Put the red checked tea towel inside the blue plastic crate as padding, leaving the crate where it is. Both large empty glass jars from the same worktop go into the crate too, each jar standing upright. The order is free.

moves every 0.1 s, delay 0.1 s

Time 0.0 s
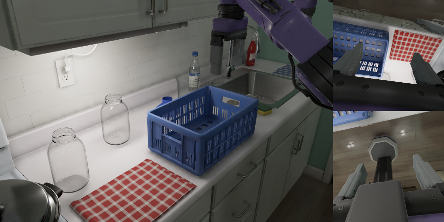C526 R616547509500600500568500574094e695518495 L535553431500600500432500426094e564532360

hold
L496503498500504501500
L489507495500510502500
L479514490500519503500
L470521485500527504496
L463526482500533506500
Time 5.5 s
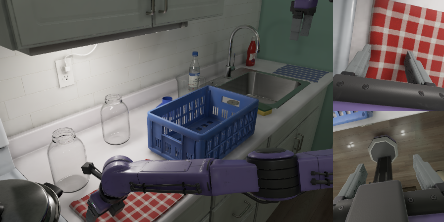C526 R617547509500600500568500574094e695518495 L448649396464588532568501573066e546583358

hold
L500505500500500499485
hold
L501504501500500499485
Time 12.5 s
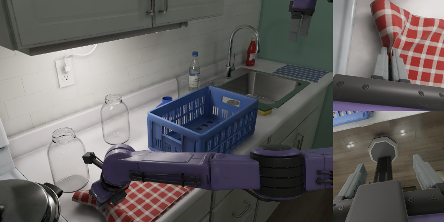C526 R616547509500600500568500574094e695518495 L450640399465588532568500574009e547577353

L528444539
L530451546500500499500
L533457553
L536461557
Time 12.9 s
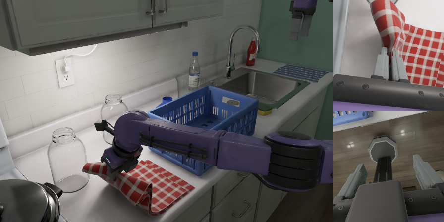C526 R616547509500600500568500574094e695518495 L458622410465588532568500574009e549568350

L537462560
L538464560
L536465558
L534468554
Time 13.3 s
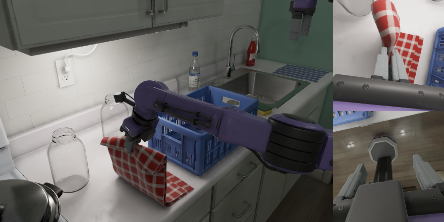C526 R616547509500600500568500574094e695518495 L469610428465588532567500574009e550561353

L528474545
L522480534
L514488521
hold
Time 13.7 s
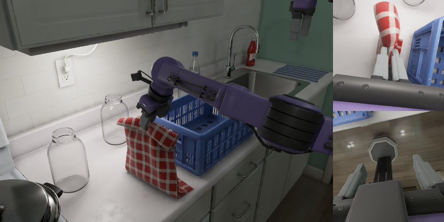C526 R616547509500600500568500574094e695518495 L478601443465588532567500574009e550556360

hold
hold
hold
hold
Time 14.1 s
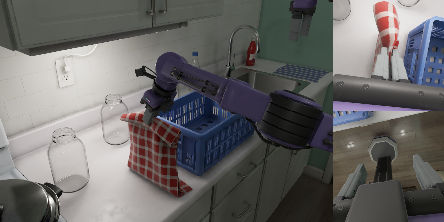C526 R616547509500600500568500574094e695518495 L480600445466588532568500574009e551555362

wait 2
L508499509
L518499520
L531498534499500499500
L540498545
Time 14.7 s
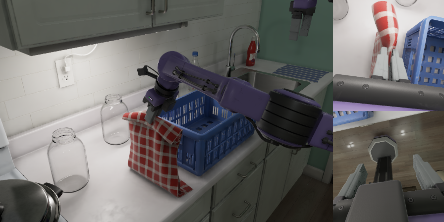C526 R616547509500600500568500574094e695518495 L483600448466588532568500574009e551554363

L546497552
L549499555499500499500
L550506555499500498500
L549516553499500498500
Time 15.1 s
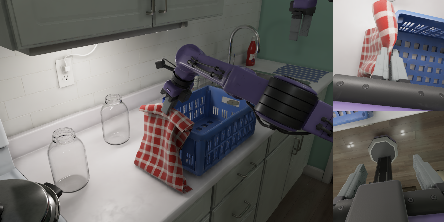C526 R616547509500600500568500574094e695518495 L496599464466589531567500574009e552551371

L543532546499500497500
L537547538498500497500
L529560529498500497500
L524567523498500497500
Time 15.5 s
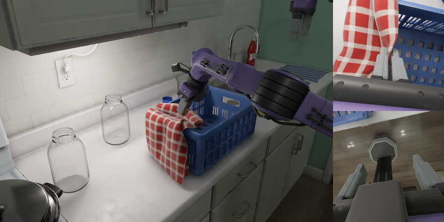C526 R616547509500600500568500574094e695518495 L510609478469591529567500574009e553552382

L522570521498500497500
L523568522
L529560528498501498500
L534550534499502499500
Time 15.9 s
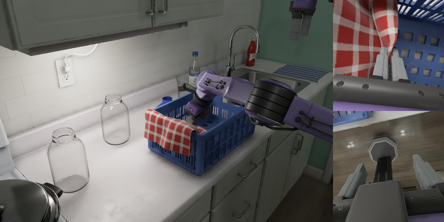C526 R616547509500600500568500574094e695518495 L517630485471592526567500574009e553559390

L540536541499503499500
L544524546500504500500
L546515549500504500500
L547511549500504500500
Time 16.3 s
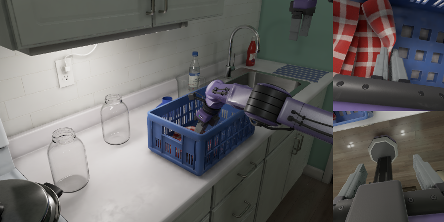C526 R616547509500600500568500574094e695518495 L529642498473593526569500572009e556566402

L546509548501504500500
L544508546
L537507539501503500500
L529506531500502500533
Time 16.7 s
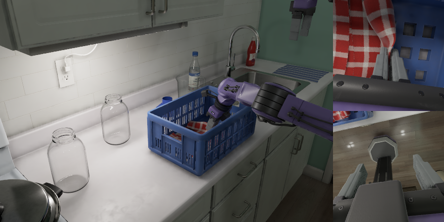C526 R616547509500600500568500574094e695518495 L542645512474593527572500569010e565571416

L519505519500502499500
L510505510
L502501504
hold
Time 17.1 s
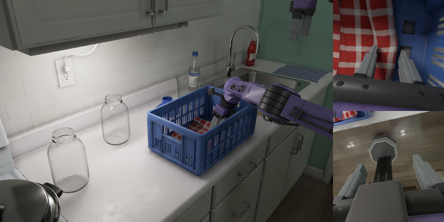C526 R616547509500600500568500574094e695518495 L549646519475593527573500568043e572574423

hold
hold
hold
hold
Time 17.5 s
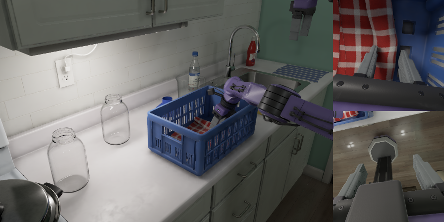C526 R616547509500600500568500574094e695518495 L549646519475593528573500568043e572575423

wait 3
L500501500
L500503500
L500505500
L500505500
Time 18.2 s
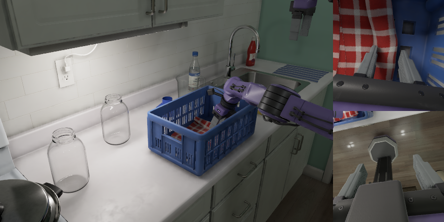C526 R616547509500600500568500574094e695518495 L549646519475593528573500568043e572575423

L500504500500500500486
hold
L500503501500500500497
hold
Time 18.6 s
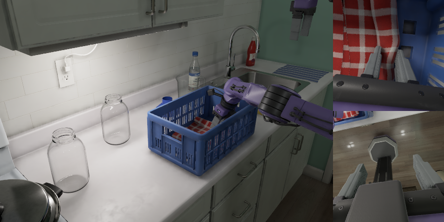C526 R616547508500600500568500574094e695518495 L549646519475593528573500568029e572575423

L500503501500500500490
L500503500500500500490
L500503500500500499495
hold
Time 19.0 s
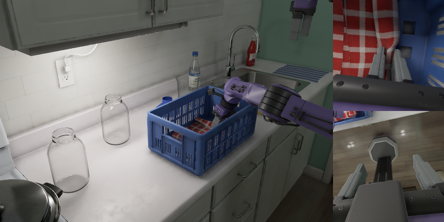C526 R616547509500600500568500574094e695518495 L549646519474593528573500568018e572575423

L500503500500500499493
L500503500500500500493
L501504500500500500494
L501503500500500500494
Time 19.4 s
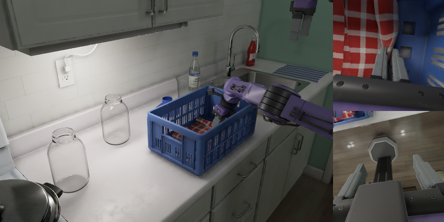C526 R616547509500600500568500574094e695518495 L548646519474593528573500568011e572575423

hold
hold
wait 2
L498491498
L496480496499500499500
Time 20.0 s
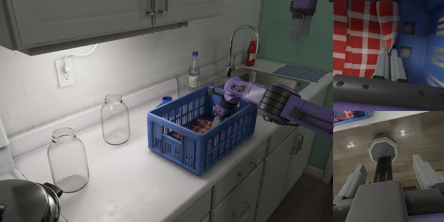C526 R616547509500600500568500574094e695518495 L548646519474592528573500568006e572574423

L493463492499499499490
L491450490
L488442486500498499500
L486439484
